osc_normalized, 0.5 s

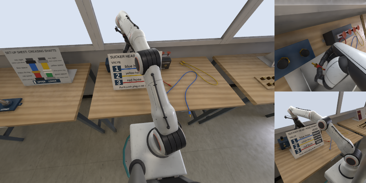R 694 163 993, -42 34 -84, 32 -81 -49, 0, tips 26 52 154, 26 79 157, 9 64 89, -15 61 79, -32 60 72. Base. Camera 14 150 1518, 56 -5 -83, -10 -100 0

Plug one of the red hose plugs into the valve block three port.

[-0.108, 0.068, -0.207, -0.006, 0.191, -0.364, 1.00, 0.000, 0.000, 0.000, 0.000, 0.006, 0.003, 0.000, 0.000, 0.000, 0.000, 0.000, 0.000, 0.000, 0.000, 0.000, 0.000, 0.000, 0.000]
